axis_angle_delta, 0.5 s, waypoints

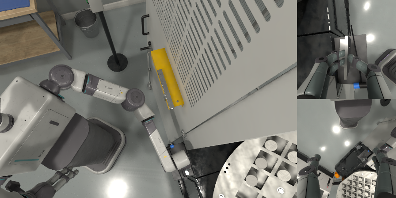R 329 -73 656, 0 0 -100, 0 100 0, 126, tips 0 -75 146, 12 74 147, -12 74 147. L 730 198 70, 28 -9 -95, -78 -60 -17, 0, tips 0 11 144, 12 -7 146, -12 -6 147. Camera 519 156 1270, -15 26 -96, 87 49 -1

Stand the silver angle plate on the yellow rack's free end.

right position: -0.1 0.1 0.0; rotation: -0.93 -0.37 -0.02 0.1
left position: -12.3 1.9 14.7; thumb: 0.0 -2.3 -1.3; index: 0.0 1.9 -1.0; middle: 0.0 2.2 -1.2
